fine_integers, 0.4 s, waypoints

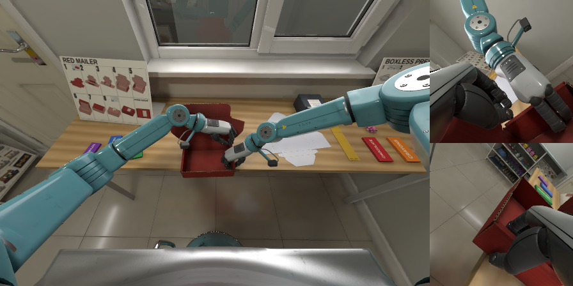R 434 -75 761, 0 -1 -100, -3 100 -1, 7, tips 15 38 123, 21 60 125, 4 60 124. L 490 -51 849, 2 -37 -93, -8 93 -37, 0, tips 15 -40 124, 21 -55 125, 4 -54 125. Base. Head 0 54. Camera 159 0 1307, 58 0 -81, 0 -100 0
43376,-7525,76120,408,-31413,82,660,1529,3804,12342,2140,5953,12531,413,5976,12419,49014,-5141,84921,-1365,30796,-5899,0,1492,-4006,12392,2103,-5517,12519,424,-5441,12496,0,0,0,-16,9480

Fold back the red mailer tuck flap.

43407,-7525,76191,387,-31429,85,0,1562,3989,12316,2118,5823,12442,419,5821,12362,46589,3886,91382,-7574,32199,-4859,1727,1500,-3086,12419,2101,-6229,12525,427,-6231,12522,2,-54,-1,-9,9481
